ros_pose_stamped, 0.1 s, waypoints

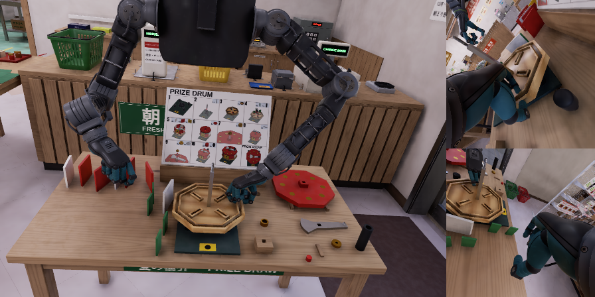R 471 -222 986, 1 0 -100, 56 83 1, 29, tips 16 16 107, 16 78 108, 6 44 74, -10 40 66. L 375 155 851, 23 -10 -97, -8 99 -12, 10, tips 19 -28 108, 18 -62 109, 6 -45 62, -10 -43 56. Base. Camera 1208 -11 1516, -88 9 -47, 5 99 10
right_pose: {position: {x: 0.4707, y: -0.2223, z: 0.9863}, orientation: {x: 0.292, y: 0.956, z: 0.004, w: 0.005}}
right_gripper: {position: 0.0293}
right_thumb: {thumb_x: 0.0161, thumb_y: 0.0164, thumb_z: 0.1068}
right_index: {index_x: 0.0159, index_y: 0.0777, index_z: 0.1078}
right_middle: {middle_x: 0.0064, middle_y: 0.0436, middle_z: 0.0740}
right_ring: {ring_x: -0.0098, ring_y: 0.0403, ring_z: 0.0660}
left_pose: {position: {x: 0.3752, y: 0.1554, z: 0.8508}, orientation: {x: -0.046, y: 0.991, z: -0.055, w: 0.113}}
left_gripper: {position: 0.0104}
left_thumb: {thumb_x: 0.0191, thumb_y: -0.0284, thumb_z: 0.1075}
left_index: {index_x: 0.0180, index_y: -0.0625, index_z: 0.1088}
left_middle: {middle_x: 0.0062, middle_y: -0.0453, middle_z: 0.0623}
left_ring: {ring_x: -0.0100, ring_y: -0.0426, ring_z: 0.0557}
base: {forward: 0.0000, left: 0.0000, turn_left: 0.000}

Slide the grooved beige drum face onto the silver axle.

right_pose: {position: {x: 0.4775, y: -0.2467, z: 0.9723}, orientation: {x: 0.301, y: 0.954, z: 0.000, w: -0.001}}
right_gripper: {position: 0.0296}
right_thumb: {thumb_x: 0.0159, thumb_y: 0.0163, thumb_z: 0.1071}
right_index: {index_x: 0.0159, index_y: 0.0779, index_z: 0.1075}
right_middle: {middle_x: 0.0064, middle_y: 0.0435, middle_z: 0.0734}
right_ring: {ring_x: -0.0099, ring_y: 0.0404, ring_z: 0.0654}
left_pose: {position: {x: 0.3749, y: 0.1552, z: 0.8509}, orientation: {x: -0.049, y: 0.991, z: -0.056, w: 0.113}}
left_gripper: {position: 0.0000}
left_thumb: {thumb_x: 0.0197, thumb_y: -0.0424, thumb_z: 0.1005}
left_index: {index_x: 0.0210, index_y: -0.0455, index_z: 0.0979}
left_middle: {middle_x: 0.0062, middle_y: -0.0444, middle_z: 0.0632}
left_ring: {ring_x: -0.0100, ring_y: -0.0427, ring_z: 0.0556}
